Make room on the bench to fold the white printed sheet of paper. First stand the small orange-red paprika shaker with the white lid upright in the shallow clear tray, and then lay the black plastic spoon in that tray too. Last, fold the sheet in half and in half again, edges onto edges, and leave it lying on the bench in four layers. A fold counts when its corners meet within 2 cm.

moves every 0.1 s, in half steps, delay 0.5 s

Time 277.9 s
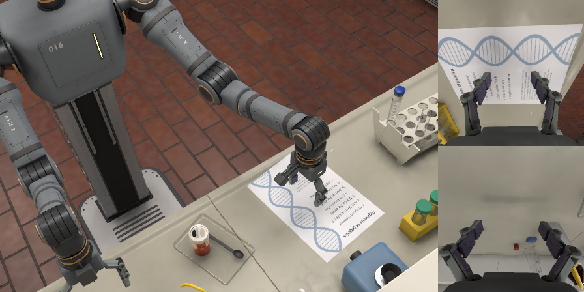C551 R417754354514596477585500553106e372741426 L536773429500600500439500579080e481731490

hold
hold
L498510502
L498526502
L498544502
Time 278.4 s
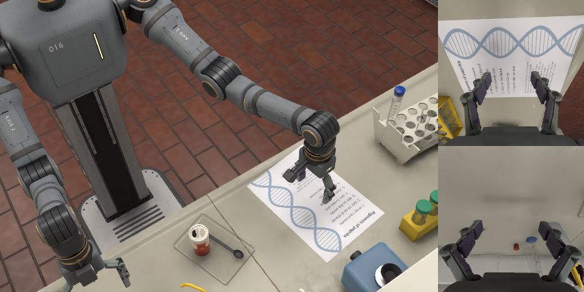C551 R417754354514596477585500553106e372741426 L539771429500600500439500579080e484726488

L498552502
L497548503
L497536503
L497522503
L496512501
hold
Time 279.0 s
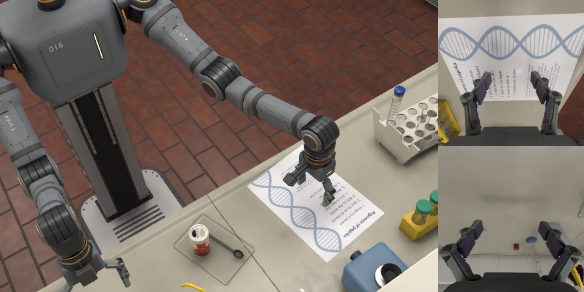C551 R417754354514596477585500553106e372741426 L540776429500600500439500579080e483726488

hold
hold
L498502502500500500492
L496502501500500500490
L495500503
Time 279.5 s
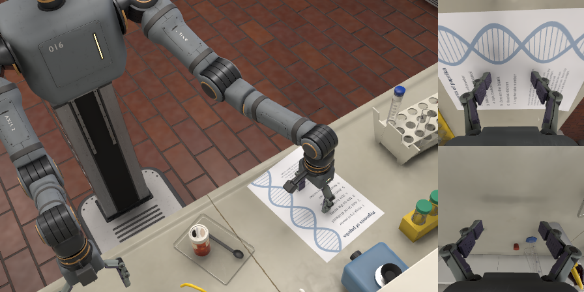C551 R417754354514596477585500553106e372741426 L540782429500600500439500579080e483727488

L497502503500500500490
L499502504500500500490
L499502504500500500490
L497502503500500500490
L497502503500500500490
L497502503500500500490
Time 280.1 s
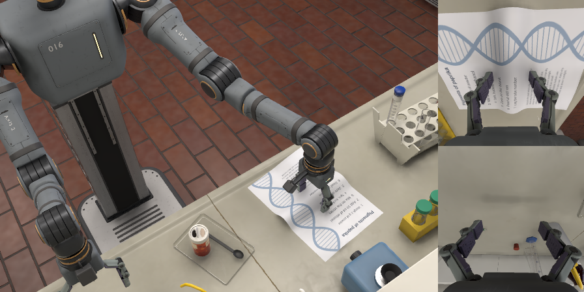C551 R417754354514596477585500553106e372741426 L540781429500600501439500579072e483726488

L497504503500500500490
L497504503500498500490
L495504503500498500490
L496504501500500500490
hold
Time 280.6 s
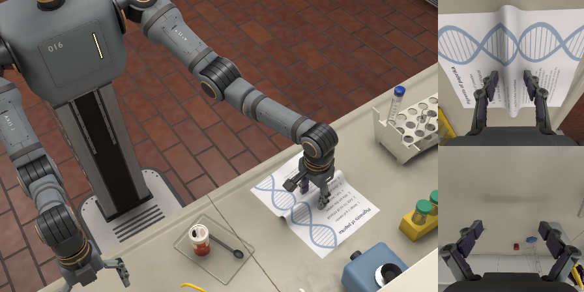C551 R417754354514596477585500553106e372741426 L540780429500600500439500579051e483726488

L497504503500500500497
L497504503
hold
L497504503500500500490
L497500503500500500490
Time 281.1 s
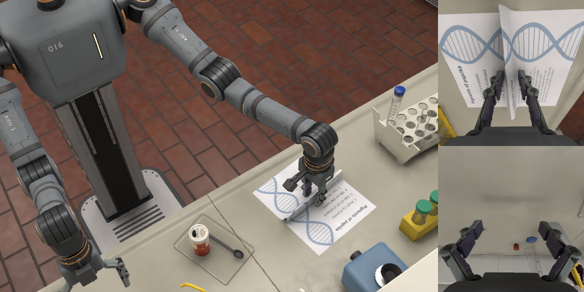C551 R417754354514596477585500553106e372741426 L539780429500600500438500579028e483727488

L497494503500500500490
L497488503500500500492
L497484503500500500492
L497480503500500500494
L497478503
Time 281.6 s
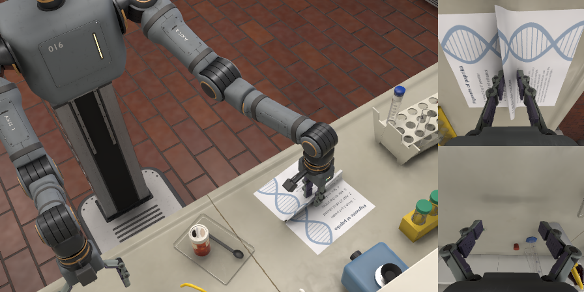C551 R417754354514596477585500553106e372741426 L539780429500600500438500579020e483727488

L497476503
L498472502
L498464502497500497500
L500452498493498494500
L502432498488498489500
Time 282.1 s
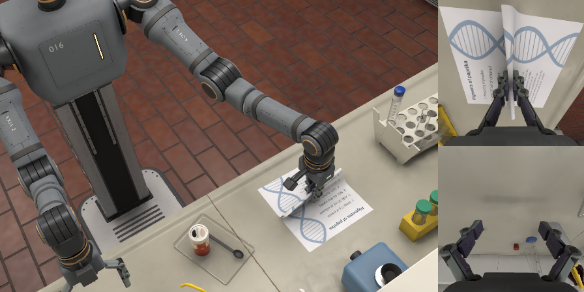C551 R417754354514596477585500553106e372741426 L540778429500600500438500579004e483727488

L505412497485496486500
L507402497483496484495
L507404497485496486500
L505420497487498487500
L503436497490498492500
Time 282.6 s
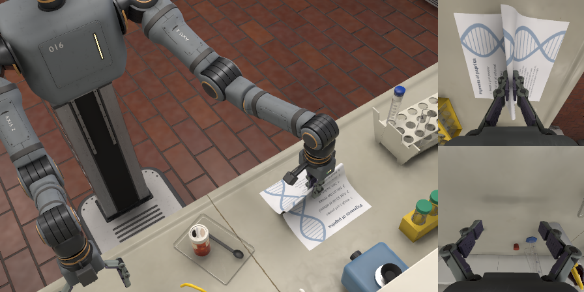C551 R417754354514596477585500553106e372741426 L540772429501600499438502579004e483727489

L500460498493500494500
L500476500
hold
hold
hold
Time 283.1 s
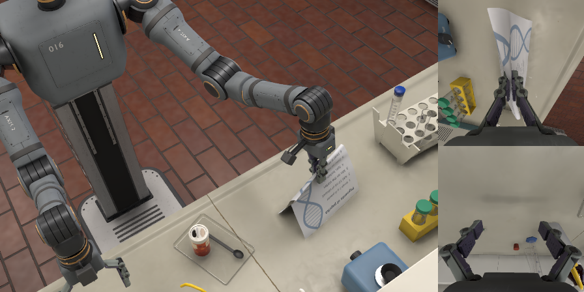C551 R417754354514596477585500553106e372741426 L541754428512599488437517576002e484729491

hold
hold
hold
hold
hold
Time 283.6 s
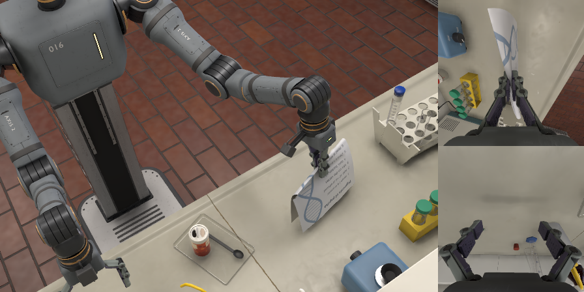C551 R417754354514596477585500553106e372741426 L542749427514598485438521576001e485728491

hold
L502498498495498495500
L508500494487496487500
L519502488475494476500
L529504482464492467500
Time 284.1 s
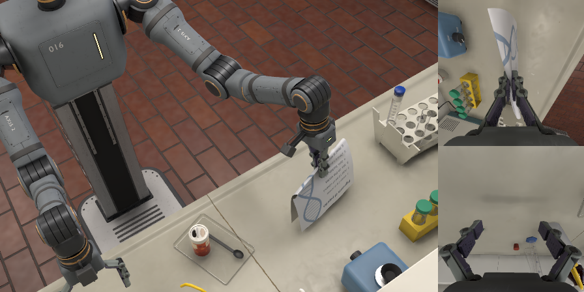C551 R417754354514596477585500553106e372741426 L542749427514598485438521576001e485728491

L536504477456492459500
L538504476449490454500
L536506477447490451500
L528510484449490454500
L509518498457492462500
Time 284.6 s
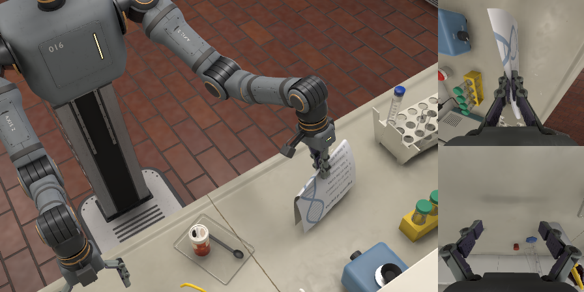C551 R417754354514596477585500553106e372741426 L543749426520596480438529573001e484731494

L488530518468494470500
L463542537480498481500
L448554550
L441562554
L443568553
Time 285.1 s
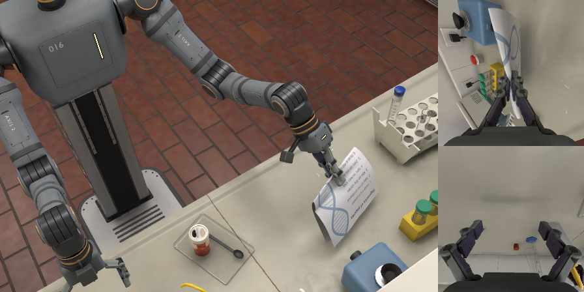C551 R417754354514596477585500553106e372741426 L551751421550573453449568552001e480745508

L451568546
L458564540
L466558531500500500500
L472550524
L480538518
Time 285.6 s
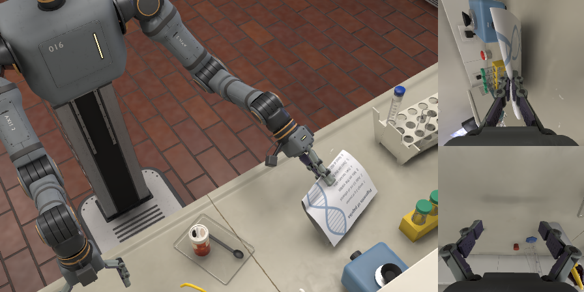C551 R417754354514596477585500553106e372741426 L545760428560557444458582539001e472756526

L485524513
hold
L495504505
hold
hold
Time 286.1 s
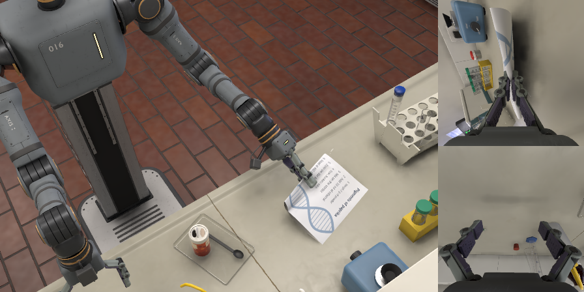C551 R417754354514596477585500553106e372741426 L536774436560557444458582539001e465760538

hold
hold
hold
L500498500
hold
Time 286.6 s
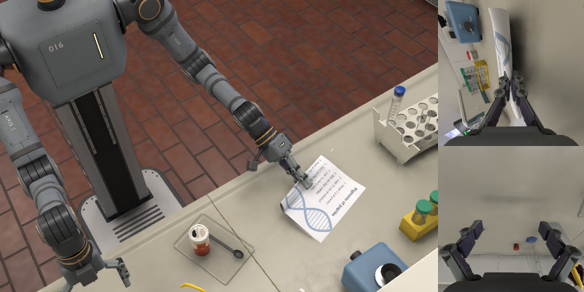C551 R417754354514596477585500553106e372741426 L535777437560557444458582539001e463761540

hold
hold
L500496502500500500511
hold
hold
L498498502
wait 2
L498496502502500502510
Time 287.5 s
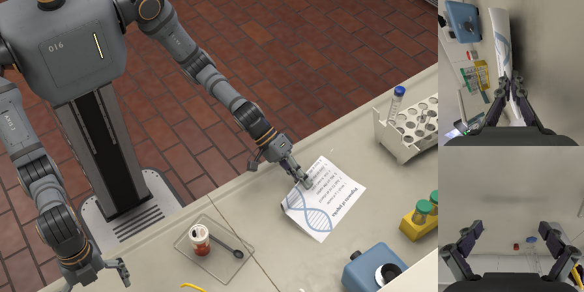C551 R417754354514596477585500553106e372741426 L535777437560557444458582540002e463761540

L492492506510500510500
L490486510520500521513
L487484511528500531500
L490486508531500534509
L492492506533500536500
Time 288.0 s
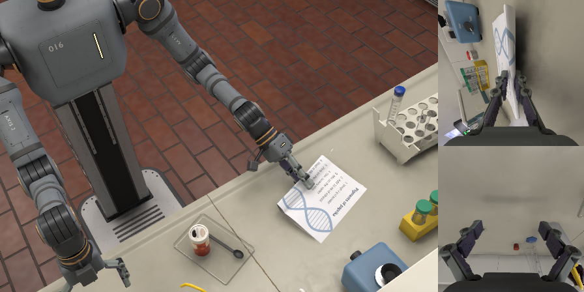C551 R417754354514596477585500553106e372741426 L535777437560558444458582540014e464761540

L495498505533500534506
L495500505533500534500
L495502503533500534505
L495504503533500536500
L496506501533500536503
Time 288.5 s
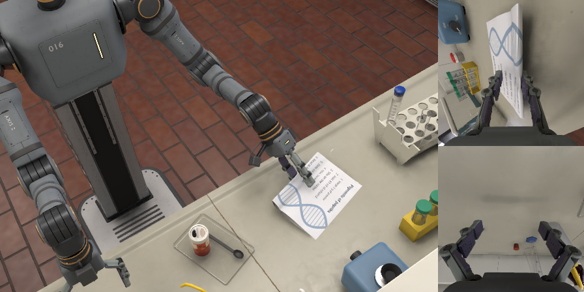C551 R417754354514596477585500553106e372741426 L533776439549575455445566551037e469758534

L498510502533500534500
L498514502533500534503
L498518502532500532500
L496520501528500531508
L493514505518500520500
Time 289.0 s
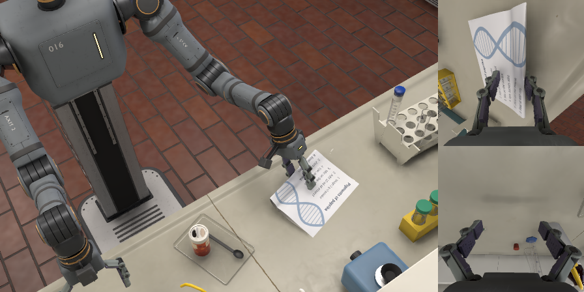C551 R417754354514596477585500553106e372741426 L533777439527593475432536564047e475753519

L490506506510500510511
L490504510
L490504510
hold
L495498505
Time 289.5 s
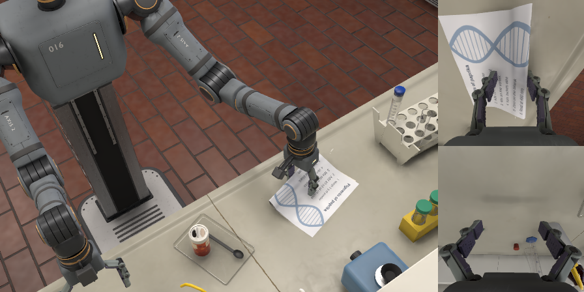C551 R417754354514596477585500553106e372741426 L533781439503600498427503568059e480743502

L497490503
L500480502
L500468498500506500500
L504458491500514498518
L509458477499528496500
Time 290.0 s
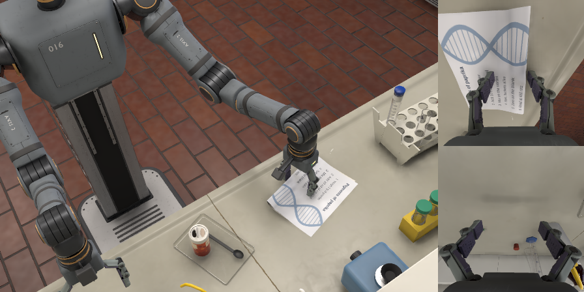C551 R417754354514596477585500553106e372741426 L531781440500600500427500569068e480742501

L516462467499542494500
L520474457500556492500
L523482454500566492500
L517488461500572490500
L512492474500576490500
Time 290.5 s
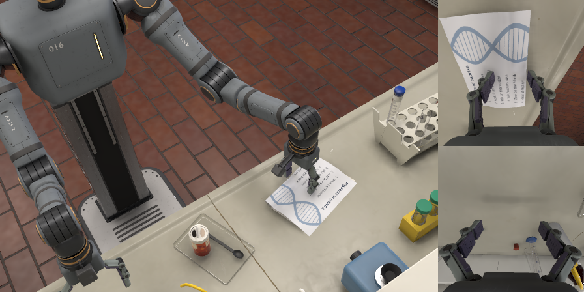C551 R417754354514596477585500553106e372741426 L532775439501600500432500573072e481740499

L503494495501578488500
L495494511498580489500
L488496524500578490500
L485498529500576490500
L485498531500576490500
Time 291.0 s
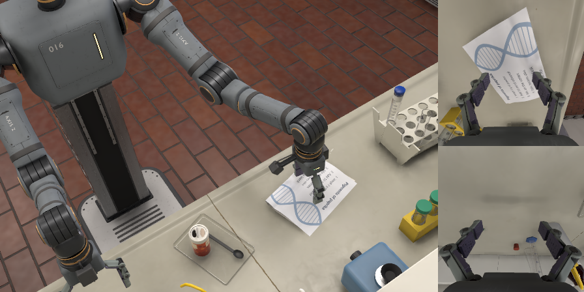C551 R417754353514596477585500553106e372741426 L536772431505600499467503594086e481734492

L485498531500576490500
L487496530500570492500
L488498526501560494500
L490498518501546496500
L493498513501532496500
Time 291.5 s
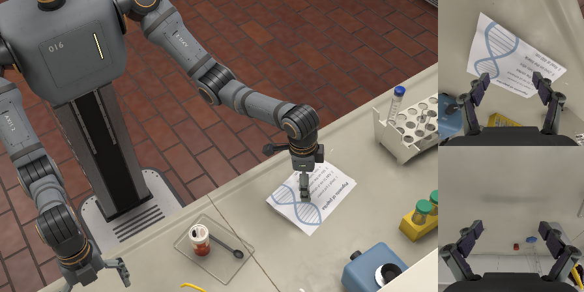C551 R417754354514596477585500553106e372741426 L535771434512599494524503597086e480739496

hold
L497498505500508498500
hold
hold
hold
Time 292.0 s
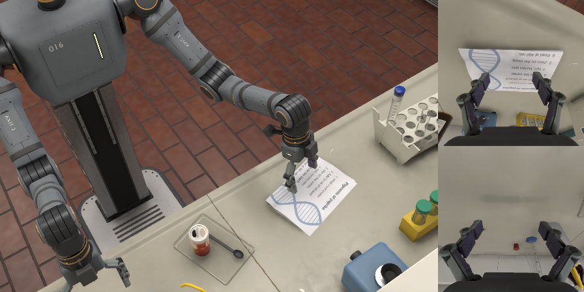C551 R417754354514596477585500553106e372741426 L533771439513598488564501577086e480745505

L483506511502498502500
L471518520503496505500
L465532527505496505500
L470540524
L482540516502498502500
L490538508
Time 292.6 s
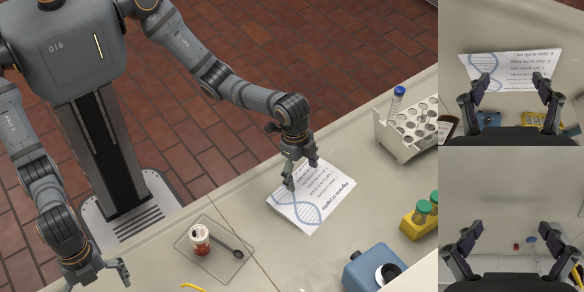C551 R417754354514596477585500553106e372741426 L533771439513598488569500573086e480746507

L497532503
L498530502
L498522502
hold
L500502502
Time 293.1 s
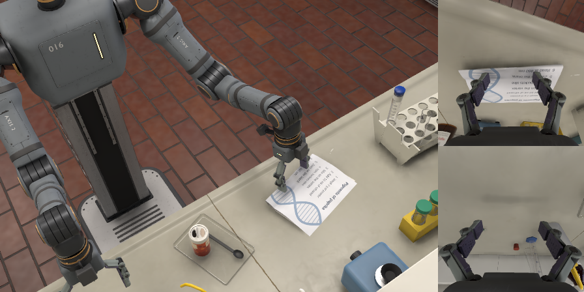C551 R417754354514596477585500553106e372741426 L528778443511599490567500574086e477750511

L500490502
L503474507
L511462515
L527466535500500500500
L542482550
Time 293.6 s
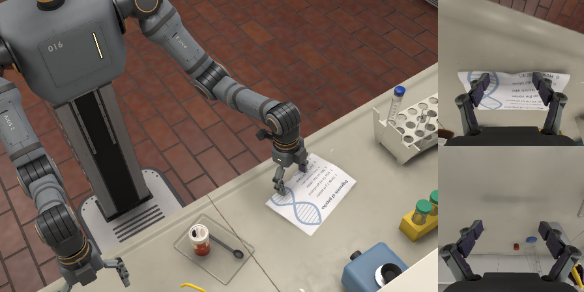C551 R417754354514596477585500553106e372741426 L527782444511599490567500574087e476751512

L538506548
L525524532
L511532515
L501530504
L498520502
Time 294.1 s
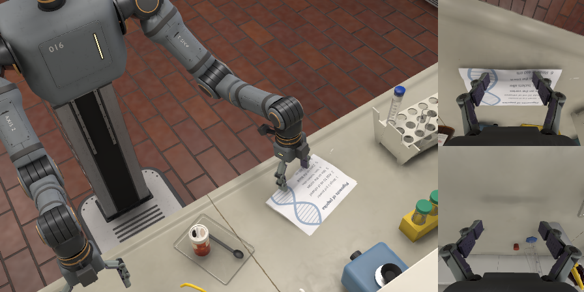C551 R417754353514596477585500553106e372741426 L529778445511599490567500574086e478749514

hold
L498502502
L498490500
L493476494
L485462486
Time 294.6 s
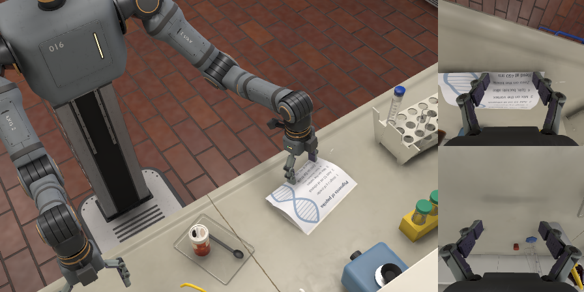C551 R417754354514596477585500553106e372741426 L535782452510599490567500574086e481748520

L461464463
L440478439
L427492422
L427500422
L447512443
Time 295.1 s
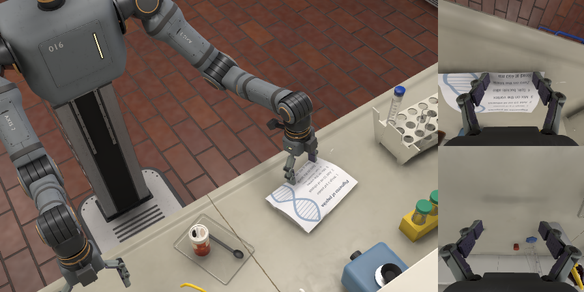C551 R417754354514596477585500553106e372741426 L535781451510599490567500574086e481748519

L466524468
L486532489
L494532499
L498522502
hold
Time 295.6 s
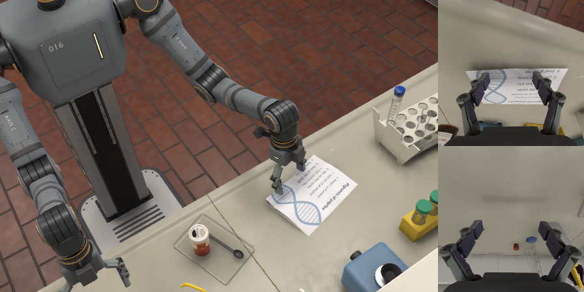C551 R417754354514596477585500553106e372741426 L524778440510599491567500574086e474750507

L498502502
L500492502
L503480503
L511470507500500502515
L534464512502500502500
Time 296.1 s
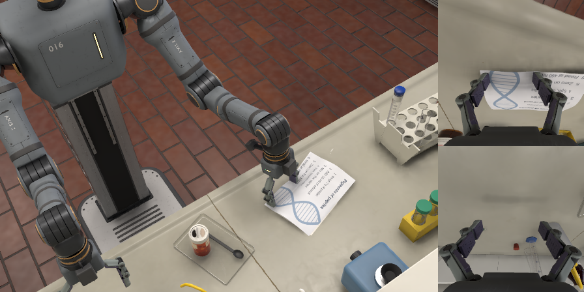C551 R417754354514596477585500553106e372741426 L520782435511599490567500574087e470752504

L557466521505500505500
L565474521505500505500
L555484519505500505500
L534492512
L517494506
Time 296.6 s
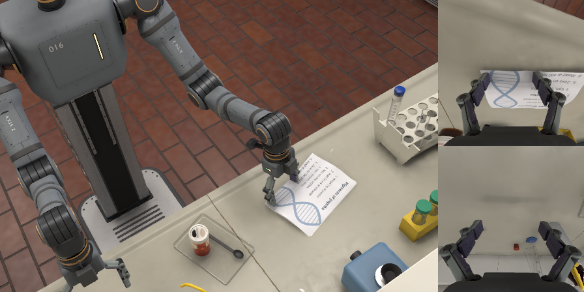C551 R417754353514596477585500553106e372741426 L521780435510599491567500574086e471751504

hold
L500496502
hold
hold
hold
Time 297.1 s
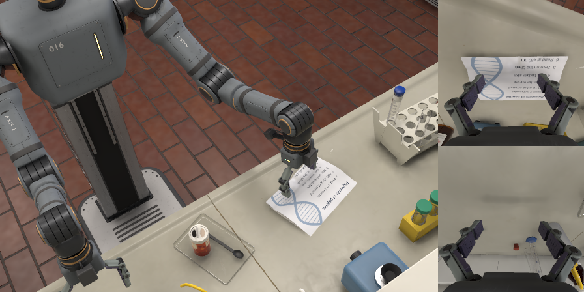C551 R417754354514596477585500553106e372741426 L532776439507600494567500574101e479744503

L500508502502500502500
L500518502505500505500
L502530500508502508500
L502538498510502510500
L502536500
L500530500505500505500
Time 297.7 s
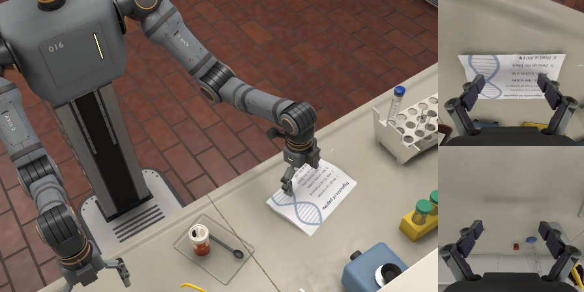C551 R417754354514596477585500553106e372741426 L533776439507600494567500574101e480743503

L500518502
L500510502
hold
L498504502
hold
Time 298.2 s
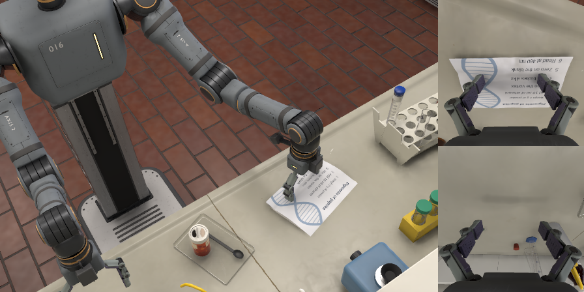C551 R417754354514596477585500553106e372741426 L534782438501600499567500574101e480741499

hold
hold
L499502504500500500490
L499500504500500500490
L499498504500500500490
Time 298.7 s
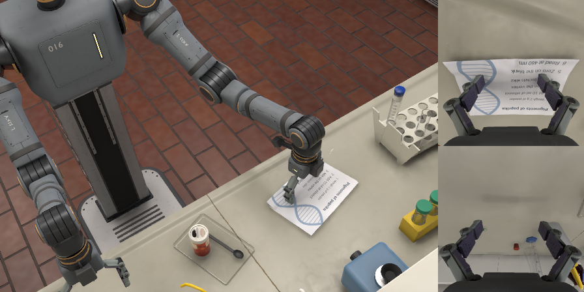C551 R417754354514596477585500553106e372741426 L534784438500600500567500574103e480740499

L498496502500500500490
L498496502500500500490
L500496502500500500490
L500496502500500500490
L499496504500500500490
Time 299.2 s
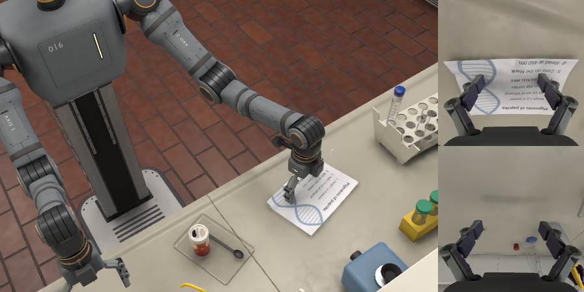C551 R417754354514596477585500553106e372741426 L534784438500600500568500574099e480740499

L497496503500500500490
L497496503500500500490
L498496502500500500490
L500498502500500500490
L500500502500500500490
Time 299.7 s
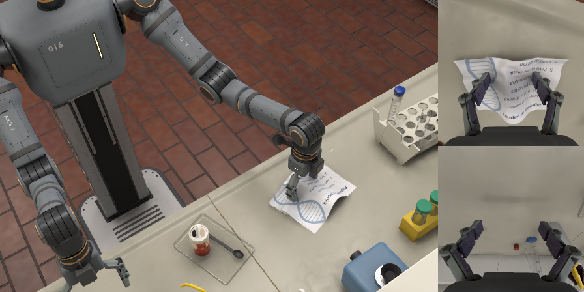C551 R417754354514596477585500553106e372741426 L534782438500600500568500574081e481740499

L497502503500500500490
L497502503500500500490
L497504503500500500490
L500504502500500500490
L500506502500500500490
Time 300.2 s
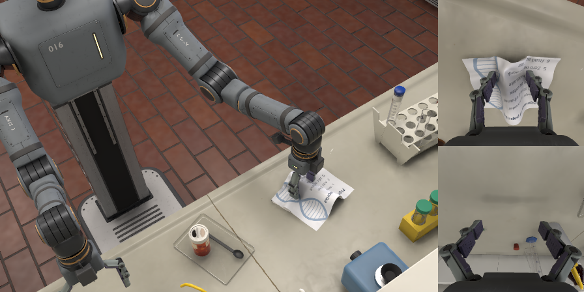C551 R417754354514596477585500553106e372741426 L534781438500600500568500574059e481740499

L500506502500500500490
hold
hold
L497506503500500500490
L497500503500500500490
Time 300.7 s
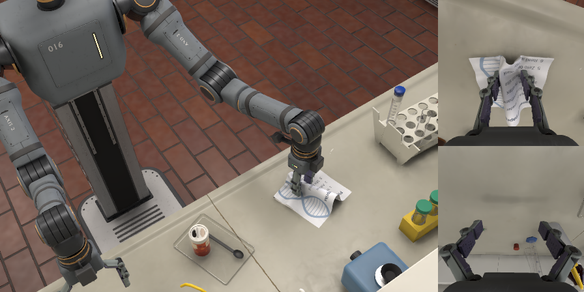C551 R417754354514596477585500553106e372741426 L534780438501600500568500573035e481740499

L499494504500500500490
L500488502500500500490
L500484502500500500491
L498482502500500500494
L497478503
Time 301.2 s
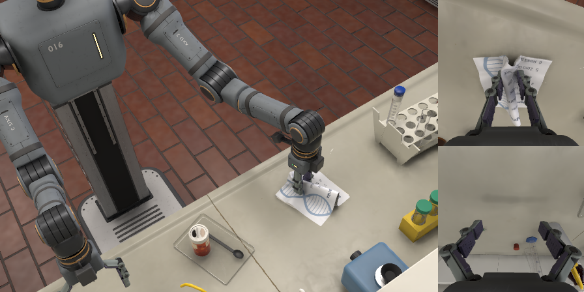C551 R417754354514596477585500553106e372741426 L534780438501600499568500573022e481740499

L498476502
L498474502500498500500
L498472500494496501500
L497468497485492501500
L495452493471484502500
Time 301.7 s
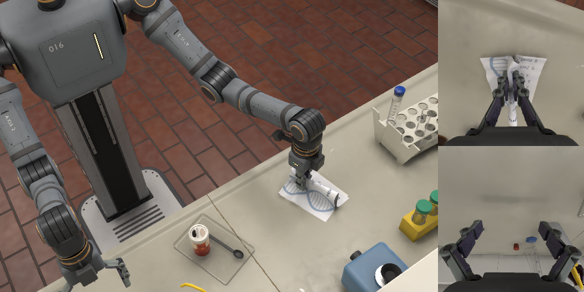C551 R417754354514596477585500553106e372741426 L534778438500600500568500573005e481739499

L496438491462478504500
L496440491462480504500
L495454493470484504500
L497472495483490502495
L497484497492496500500
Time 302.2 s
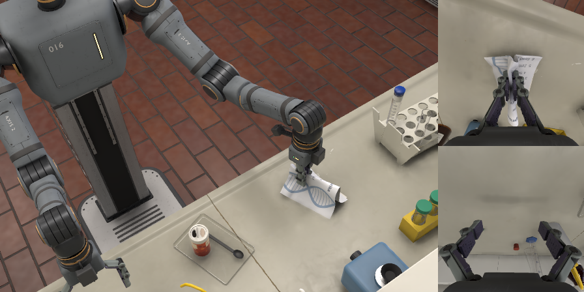C551 R417754353514596477585500553106e372741426 L534772438500600495566504575004e482739499

hold
hold
hold
hold
hold
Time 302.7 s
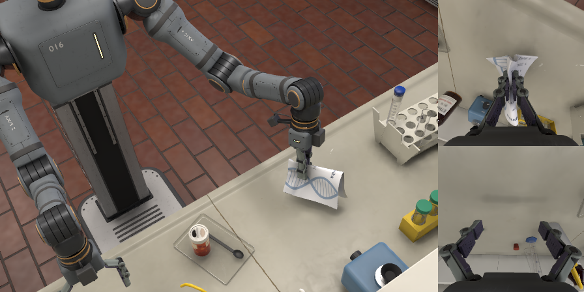C551 R417754354514596477585500553106e372741426 L534763436500597474556521580003e486740508

L500498500505500495500
L504500501512502490500
L508500500523506481500
L511500498533508473500
L513500497543512463500
L517500496550512458500
L519500496556514451500
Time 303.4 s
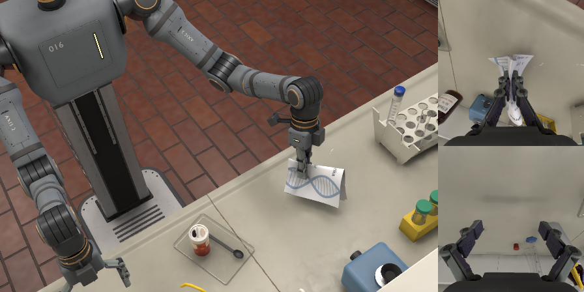C551 R417754354514596477585500553106e372741426 L534763436502597475556520580002e485740508

L521500497559516450500
L523498497561516446500
L523498497563516447500
L522496495561516448500
L518496494558516452500
